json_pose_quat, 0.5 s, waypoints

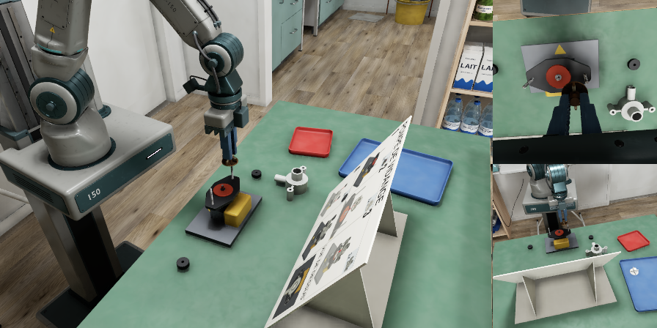R 429 135 178, 0 0 -100, -16 99 0, 12. Camera 891 -442 674, -48 66 -59, 83 56 -4
{"arm": {"position": [0.429, 0.135, 0.178], "rotation": [0.001, -0.079, 0.997, -0.001], "gripper": 0.012}}

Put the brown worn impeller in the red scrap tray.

{"arm": {"position": [0.447, 0.330, 0.167], "rotation": [0.001, -0.079, 0.997, 0.001], "gripper": 0.000}}
